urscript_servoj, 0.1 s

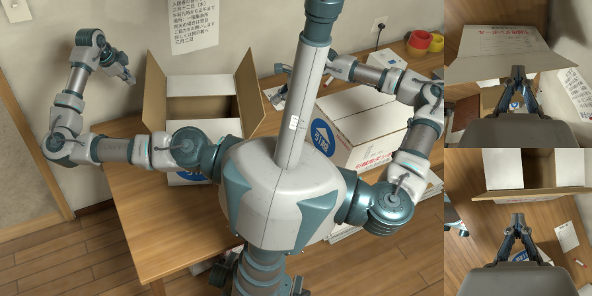R joints 108 18 -97 98 -67 53 -40, 452 117 352, -6 55 -83, 92 36 18, 0. L joints 127 111 -95 104 -80 94 -66, 333 590 377, 40 -21 -89, 83 49 26, 0. Torso joints 281. Base. Camera -528 -41 1218, 62 22 -75, 36 -93 3
servoj([1.8891, 0.3166, -1.6989, 1.7088, -1.1636, 0.9231, -0.7068]) # right
rq_move(255) # right
servoj([2.2218, 1.9293, -1.6621, 1.8085, -1.3973, 1.6330, -1.1502]) # left
rq_move(255) # left
set_torso([0.281])
set_base([0.000, 0.000, 0.0000])

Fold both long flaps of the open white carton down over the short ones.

servoj([1.8580, 0.3083, -1.7209, 1.7181, -1.1987, 0.8840, -0.6944]) # right
servoj([2.1949, 1.9552, -1.7444, 1.8053, -1.4096, 1.4826, -1.1931]) # left
rq_move(254) # left
set_base([0.000, 0.000, 0.0003])
